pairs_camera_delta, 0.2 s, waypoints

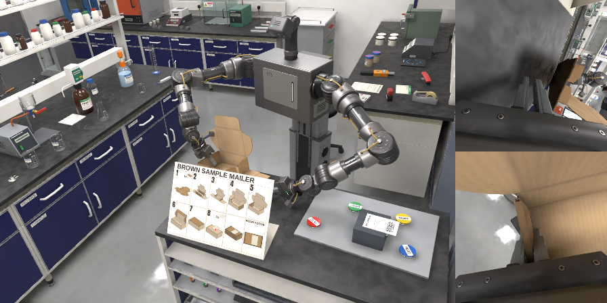R -75 59 1920, 49 69 54, 64 14 -76, 10. L 187 185 1657, -69 23 69, -51 -83 -23, 10. Base. Camera 1995, -9 -84 -54

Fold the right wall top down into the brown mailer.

R: position x=+1 y=+0 z=+1 rotation rx=-0.1 ry=+0.1 rz=-0.1 grip=-1 | L: position x=-20 y=-13 z=+15 rotation rx=+0.0 ry=-0.2 rz=-0.1 | base forward=+0 left=+0 turn_left=+0.0
